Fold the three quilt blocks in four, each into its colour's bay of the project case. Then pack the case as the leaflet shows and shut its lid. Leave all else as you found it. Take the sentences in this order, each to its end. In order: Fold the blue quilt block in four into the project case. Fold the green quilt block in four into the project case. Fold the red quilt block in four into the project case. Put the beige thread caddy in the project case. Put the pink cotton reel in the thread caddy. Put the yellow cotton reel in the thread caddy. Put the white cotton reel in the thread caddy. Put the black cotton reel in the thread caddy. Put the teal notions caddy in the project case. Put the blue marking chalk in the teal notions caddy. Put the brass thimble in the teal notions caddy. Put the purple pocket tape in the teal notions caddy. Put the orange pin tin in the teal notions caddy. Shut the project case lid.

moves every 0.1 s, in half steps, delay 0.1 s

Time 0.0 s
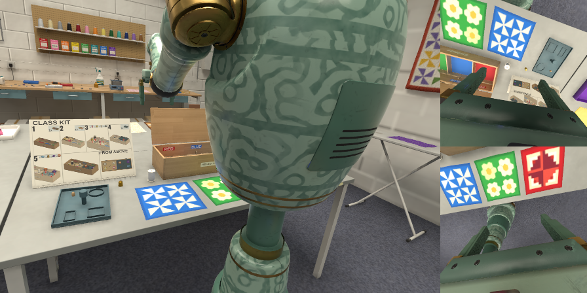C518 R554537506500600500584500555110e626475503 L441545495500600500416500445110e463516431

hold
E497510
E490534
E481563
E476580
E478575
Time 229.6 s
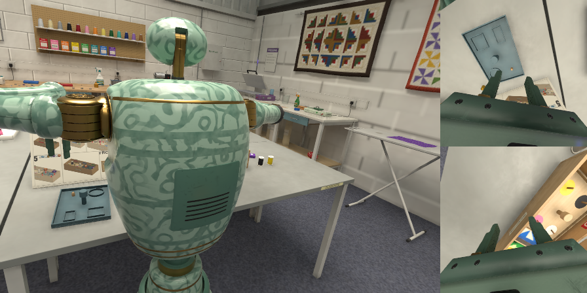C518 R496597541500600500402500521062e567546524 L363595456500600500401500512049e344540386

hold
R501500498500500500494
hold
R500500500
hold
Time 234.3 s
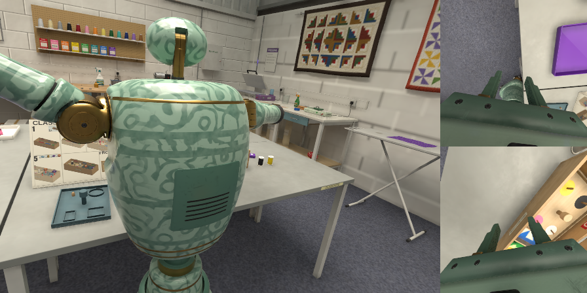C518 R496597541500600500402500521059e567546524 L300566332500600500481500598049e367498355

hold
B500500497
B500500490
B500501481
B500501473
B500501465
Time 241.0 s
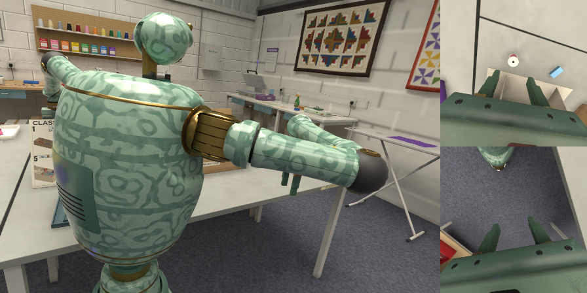C518 R570597439500600500482500598059e581546367 L305606545500600499584500555057e343517495

L500568500
L500548500
L500524500
L498508499
hold
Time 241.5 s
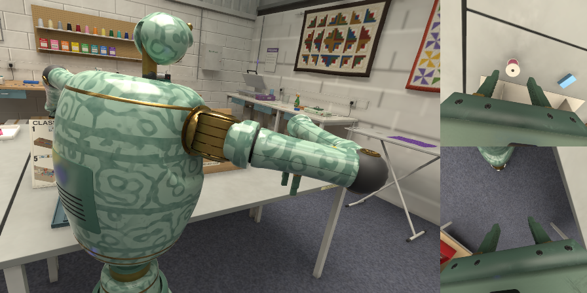C518 R570597439500600500482500598059e581546367 L305622545500600500584500555060e342528497

hold
L500516500500500500496
L499534502501500498492
L497544500
L497542500500500500496
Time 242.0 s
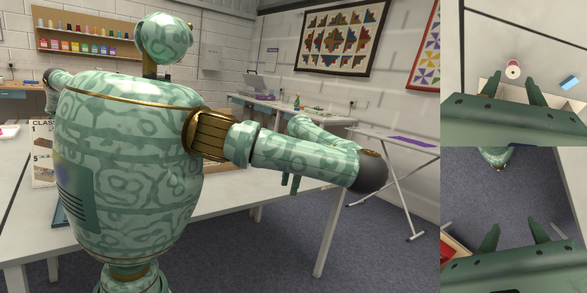C518 R570597439500600500482500598059e581546367 L305626545500600500584500555052e342532497

L498540499
L501536498
L501522498
L500508500
hold
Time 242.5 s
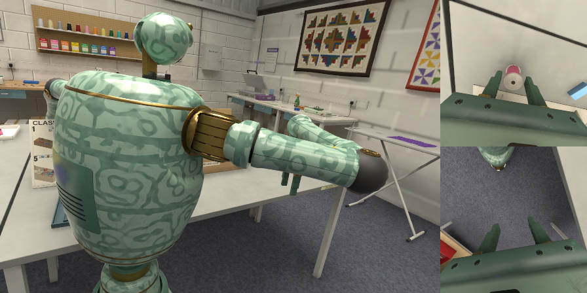C518 R570597439500600500482500598059e581546367 L305636545501600500584499555048e342541498

hold
L500500500502500501460
L500500500500500500460
L500498500500500500466
L500498500
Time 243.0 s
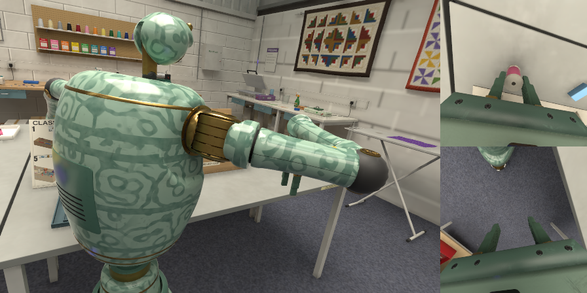C518 R570597439500600500482500598059e581546367 L305636545500600500584500555034e342541498

hold
hold
hold
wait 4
Le494506492
hold
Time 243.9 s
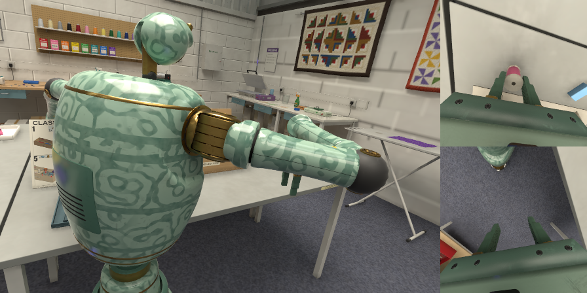C518 R570597439500600500482500598059e581546367 L304636545500600500584500555034e342540498

hold
hold
Re500500500 Le495504493
hold
hold
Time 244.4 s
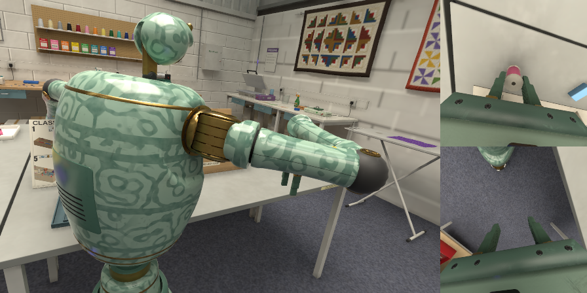C518 R570597439500600500482500598059e581546367 L305636545500600501584500555034e341541496

Re500498500 Le495506493
hold
hold
Re499500502 Le495506493
hold
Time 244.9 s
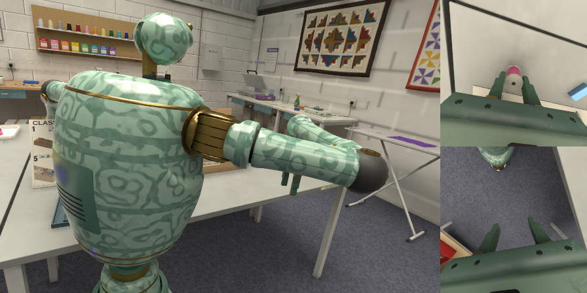C518 R570597439500600500482500598059e581546367 L304636545500600500584500555034e340542495

Le495508490
hold
Re498502499 L500494500e492506488
L498478499e487498478
L500456497e481490467
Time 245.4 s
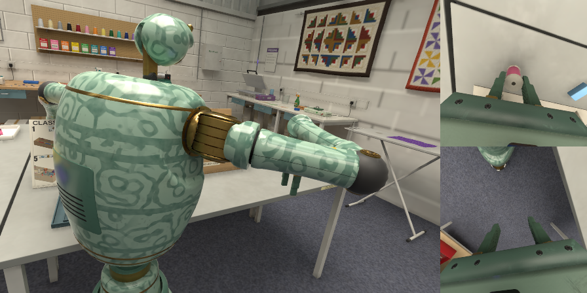C518 R570597439500600500482500598059e581547367 L305635545500600500584500555034e338544492

Re500496500 L500432497e479480463
L500414500e481472464
L498408499e484472467
L500406500498500499500
L501408498
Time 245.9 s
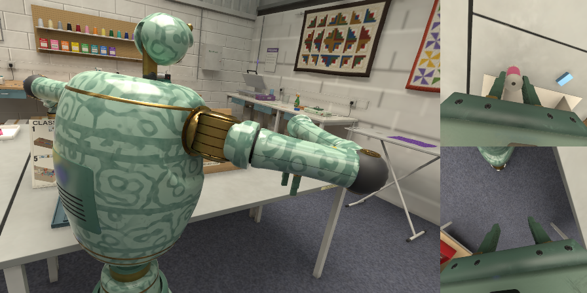C518 R570597439500600500482500598059e581546367 L304615545500600501584500555034e333538483

L503406500
L507400501
L510396501
L513394498e501466490
L515398498
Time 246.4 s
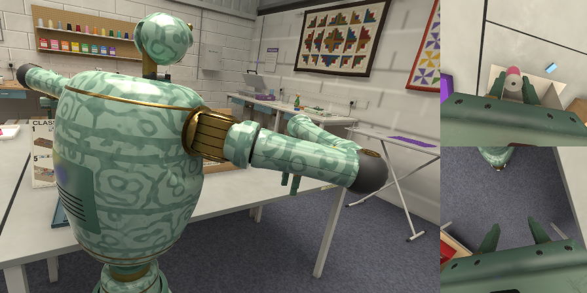C518 R570597439500600500482500598059e581546367 L305589544500600500583500555034e332528478

L515406498
L520420496
L521438494
L529456491
L547466477
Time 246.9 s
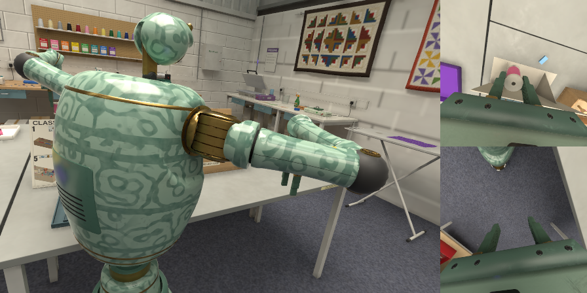C518 R570597439500600500482500598059e581546367 L309567543500600500584500555034e333519475

L566472464e489486448
L582474455e488492441
L593478451e492492445
L599484454e495496454
L598490461
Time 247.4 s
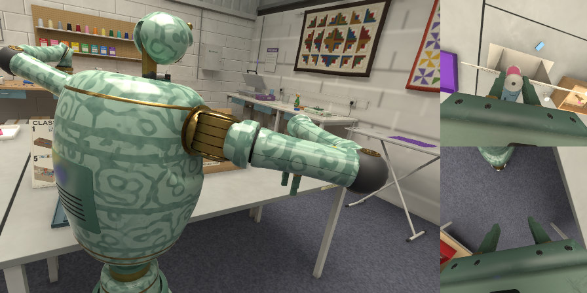C518 R570597439500600500482500598059e581546367 L329561533499600500584500555034e331515462

L592496474
L587500486
L585504494
L587508501e498518530
L590510504e500522543
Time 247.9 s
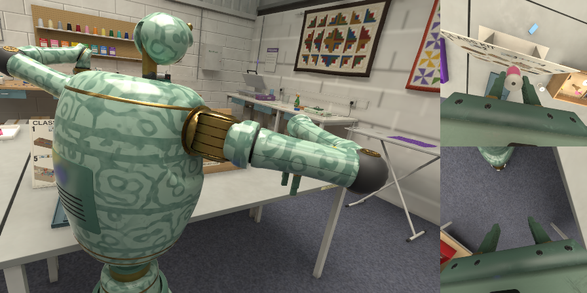C518 R570597439500600500482500598059e581546367 L353560528499600500584500555034e331516459

L591512508e502522552
L593514512e507524562
L594516513
L595518516
L591518518
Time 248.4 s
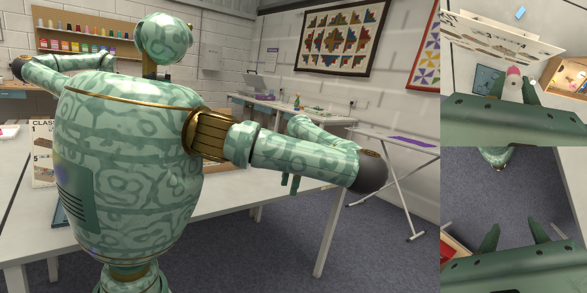C518 R570597439500600500482500598059e581546367 L377564531500600500584500555034e332522474

L591520518
L591520518
L591520521
L589518522
L588518521e569568585
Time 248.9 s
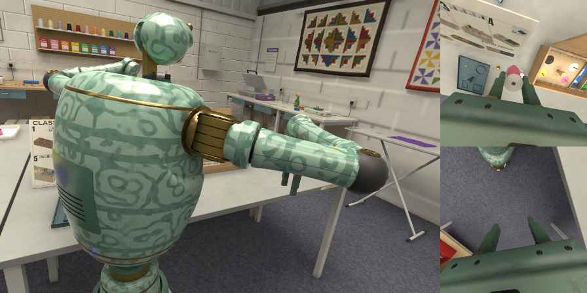C518 R570597439500600500482500598059e581546367 L402569536500600500584500555034e341533497

L588520521e573548572
L591518524e574526564
L591518524e573512556
L592518525e574502549
L592518525e574494543
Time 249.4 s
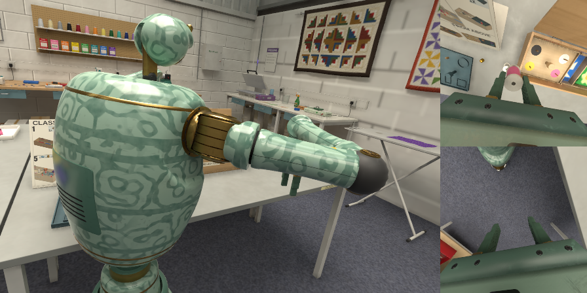C518 R570597439500600500482500598059e581547367 L426575542500600499584501555034e361545516

L592520525e573490538
L591522526e576496532
L590524525e577504527
L585526524e578512523
L581528526
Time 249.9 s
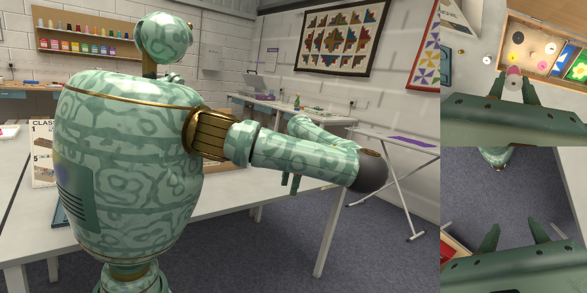C518 R570597439500600500482500598059e581546367 L450581549499600499584501555034e382544526

L580532527
L575536526e573506508
L570536526
L563538528
L559546527
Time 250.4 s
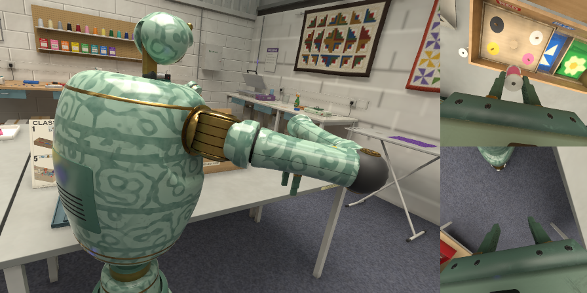C518 R570597439500600500482500598059e581546367 L471589556499600499584501555034e403546529

L551558526
L543562524
L531556519
L519542511
L508524507
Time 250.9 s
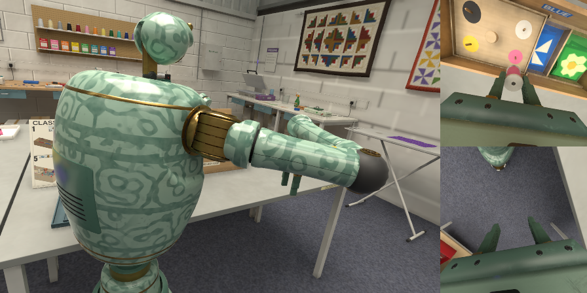C518 R570597439500600500482500598059e581546367 L483603562500600500584501555034e419552527

hold
hold
hold
hold
L493504505
L488510508
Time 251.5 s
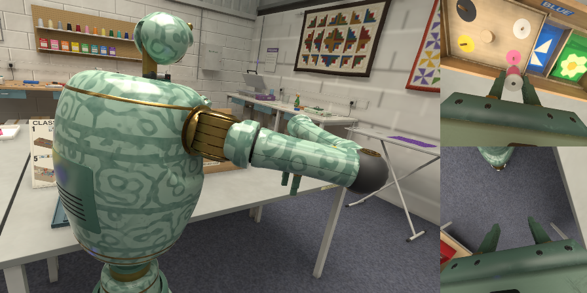C518 R570597439500600500482500598059e581546367 L483605563500600500584500555034e420553527

L484518512
L483524514
L487528512
L492528506
L499522502
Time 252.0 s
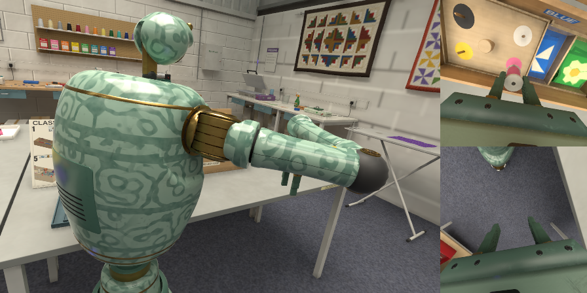C518 R570597439500600500482500598059e581546367 L480611566500600500584500555034e419556527

L498516499
L498508499
hold
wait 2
L501498498
L503500497
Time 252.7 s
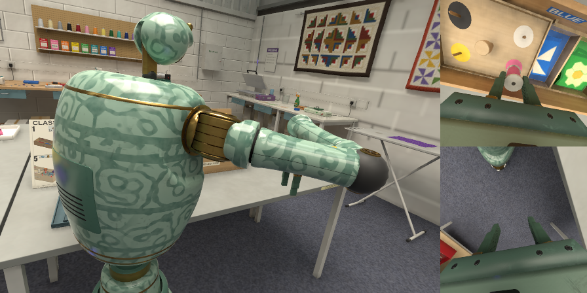C518 R570597439500600500482500598059e581546367 L480614566500600500584500555034e419558526

L501504498
L501508498
L498510499
L498510499
L498510499
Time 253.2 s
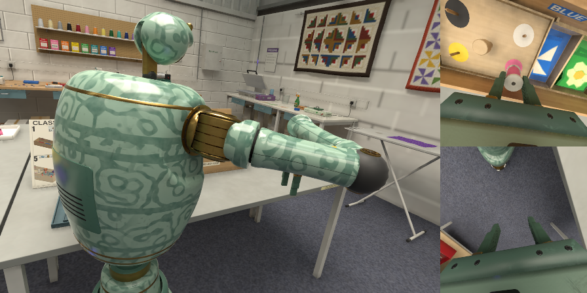C518 R570597439500600500482500598059e581546367 L480616566500600500584500555034e419559526

L498512499
L499512502
L499510502
L498510499
L498510499
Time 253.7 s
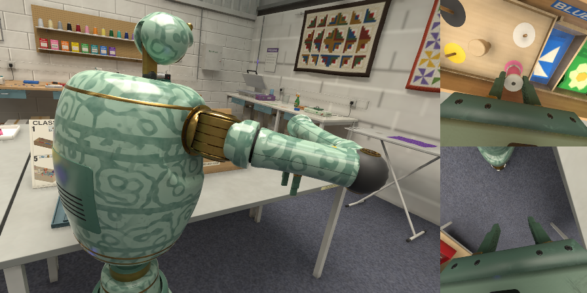C518 R570597439500600500482500598059e581546367 L480619566500600500584500555034e420560525

L498510499
L498510499
L498510499
L498512499
L498512499
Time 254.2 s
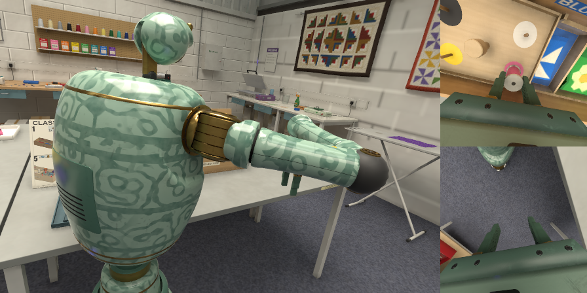C518 R570597439500600500482500598059e581546367 L480622566500600500584500555034e420562525

L500510500
hold
L500500500
hold
hold
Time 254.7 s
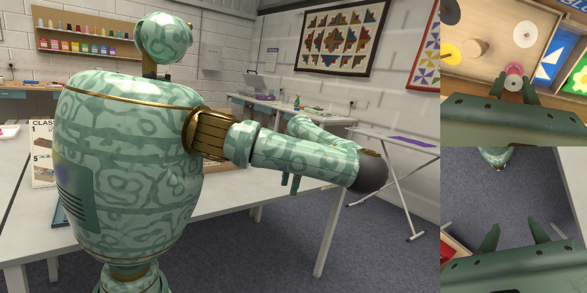C518 R570597439500600500482500598059e581546367 L480623565500600500584500555034e421562524

hold
hold
hold
L497500500500500500518
hold
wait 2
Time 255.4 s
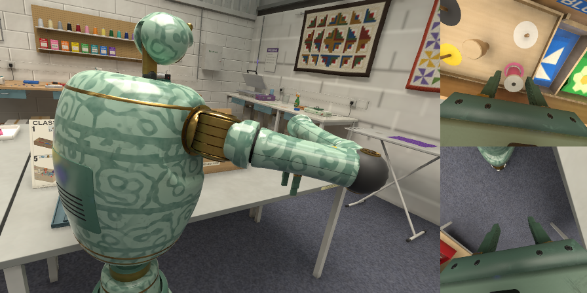C518 R570597439500600500482500598059e581546367 L480623566500600500584500555052e420562525

L500490500
L500468500
R498498499500502500500 L500446500
R500500494500508500500 L500436497
R502500489500518500500 L498438499
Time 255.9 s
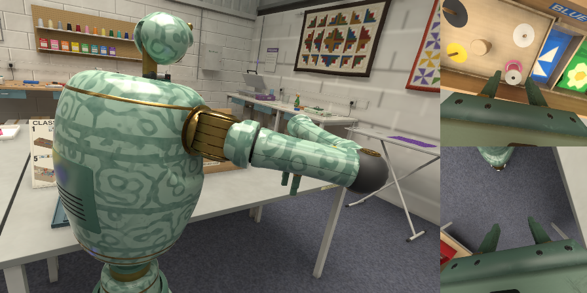C518 R570597439500600500483500599059e581546367 L480616566500600500584500555052e419559526

R507502474500528500500 L497448500
R511502457500534500500 L497460500
R516504439500536500500 L497468500
R518504434500538500500 L496474499
R521504433499538502500 L494482500
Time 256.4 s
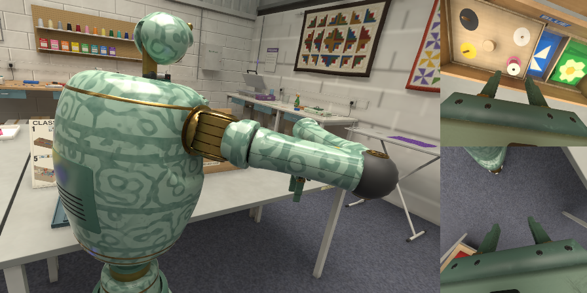C518 R573598428500600500511500599059e578544358 L479604566500600500584500555052e418552527

R521504436499536502500 L493488502500506500500
R523504440500536500500 L493490502500516500500
R524504442500538500500 L490492499500524500500
R527504441500538500500 L489492498500528500500
R529504443500536500500 L487494497500530500500
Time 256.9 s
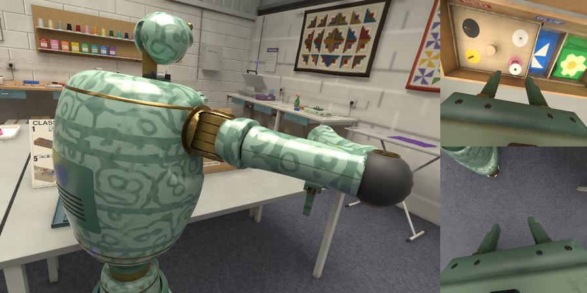C518 R580599412500600500545500589059e571539341 L477601566500600500590500544052e416550528

R530502441500536500500 L483494495500528500500
R530502438498536499500 L480494496500528500500
R531504437498538499500 L478494494500528500500
R533504438500538500500e469490468 L480496493500530500500
R531504440500536500500 L478498494500530500500
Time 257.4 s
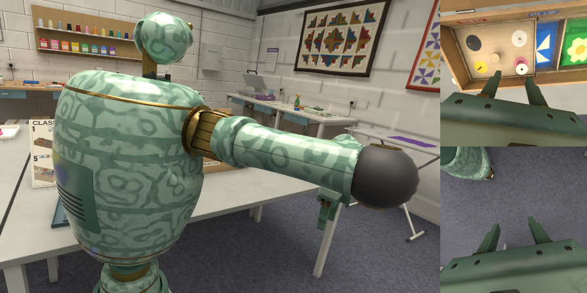C518 R588601396500600500573500569059e562534330 L473600565500600500598500518052e411548529

R529504443500536500500 L478498494500528500500
R527504441500536500500 L477496493499528502500
R526504443500538500500 L477496493499528502500
R523504446498538499500 L477498493500528500500
R521504449498536499500 L478500494500528500500
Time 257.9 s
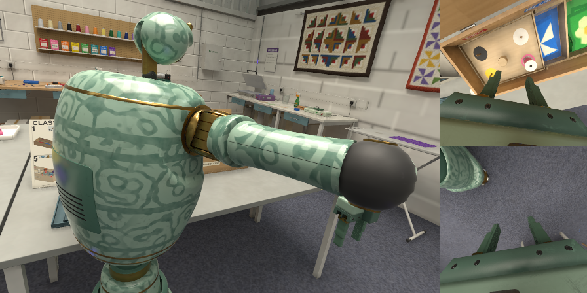C518 R596602381500600501592500540059e555531323 L467599563500600500600500491052e404547529

R518504449500536500500e481496486 L478500494500532500500
R515504449500536500500e481498486 L478500494500534500500
R512504450500538500500e481494486 L478498494500534500500
R509504450500538500500e481492489 L479498497498534499500
R507504450500536500500 L479498497498534499500
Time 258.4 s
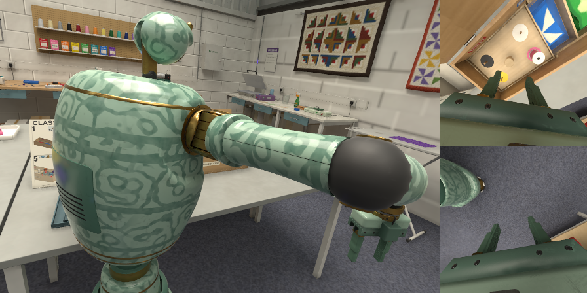C518 R600603367500600501600500507059e549529320 L461599562500600500592500462052e397546529

R504504450500536500500 L477500496499534502500
R502502452500538500500 L477498493500536500500
R501504450500538500500 L474500493500536500500
R497504452498536499500 L476500495500534500500
R495504451498536499500e478494489 L477500496500534500500
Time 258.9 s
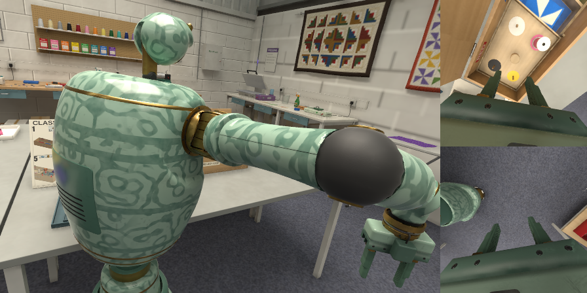C518 R601605354500600501596500472059e544526317 L455599561500600500575500434052e391545528

R494504452500536500500e478496489 L476498495500536500500
R491504455500534500500e479494490 L476498495500534500500
R492502464500528500500 L481498497500526500500
R494500476500520500500 L487500499500516500500
R498500490 L493502499499508502500
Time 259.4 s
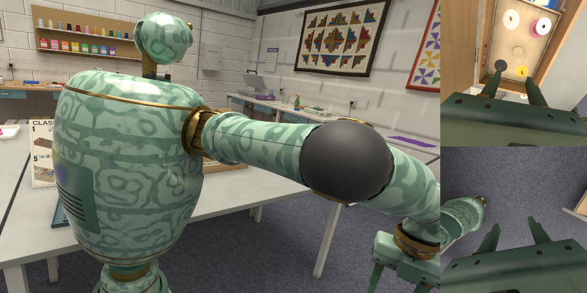C518 R599606343500600500584500445059e538524314 L449599560500600500553500415052e385543527

hold
L500498500500500500500
hold
B500500501
B501498504
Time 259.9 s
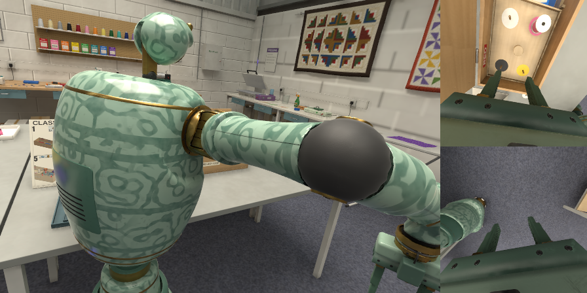C518 R599606342500600500582500443059e538523314 L449599560500600500551500414052e385543527

B502495510
R501500499 L501500499 B503491517
B504488524
B505485531
B506482537
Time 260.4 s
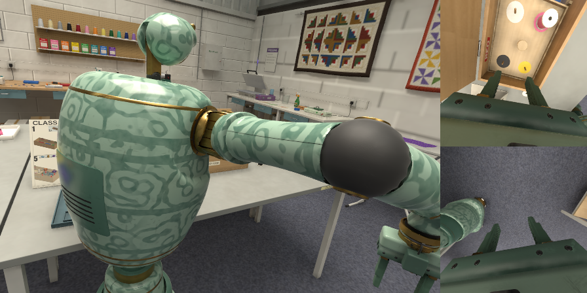C518 R607606350500600500586500449059e545523317 L444599558500600500556500417052e382543523

B507479543
B509476549
B510474555
B511471560
B511469564
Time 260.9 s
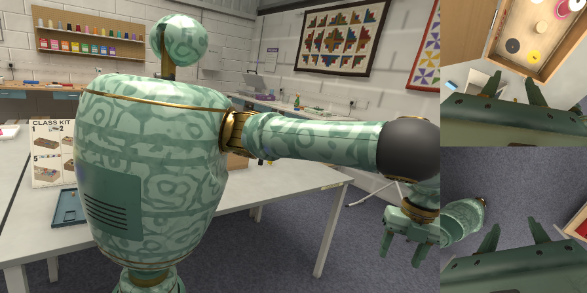C518 R627606377500600500594500465059e571523333 L429599553500600500570500429052e375543508

B512467568
B514465573
B515463577
B515462579
B515461581
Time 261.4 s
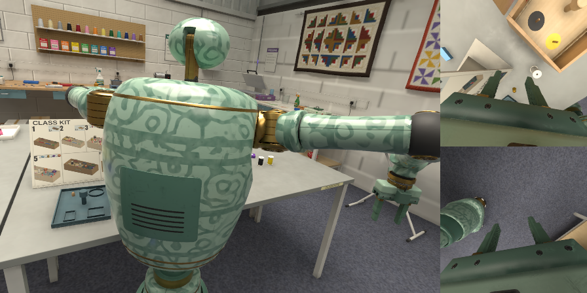C518 R647606422500600500600500491059e604523364 L410599540500600500587500450052e370543483

B516460584
B516459585
B517459586
B517458586
B516458586
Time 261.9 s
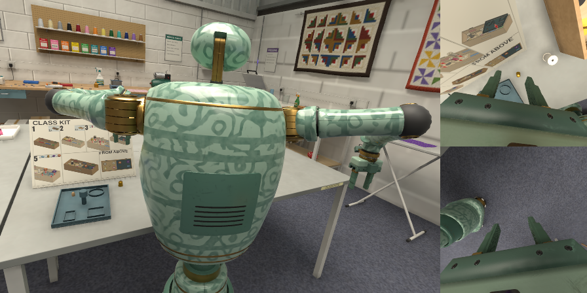C518 R655606481500600500598500522059e631523411 L393599519500600500598500479052e372543453

B516459586
B516460584
B516461582
B516462580
B515463577
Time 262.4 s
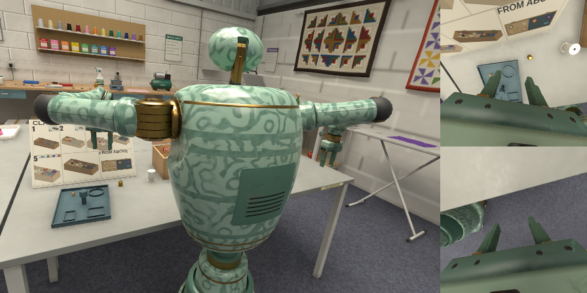C518 R644606538500600500586500551059e643523465 L383599494500600500599500510052e384543424

B514464574
B513466570
B512468566
B511471561
B510473556
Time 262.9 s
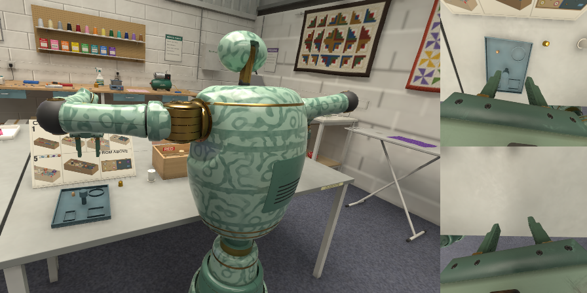C518 R621606582500600500570500572059e639523513 L381599471500600500593500536052e400543404

B509475550
B508478545
B506481539
B505484533
B505488526
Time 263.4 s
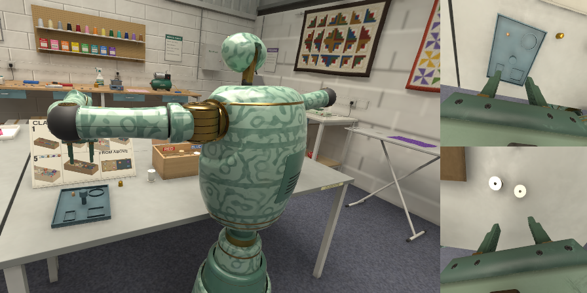C518 R601606606500600500556500583059e630523543 L383599457500600500586500551052e415543393

B504491519
B502494512
B500497506
hold
hold
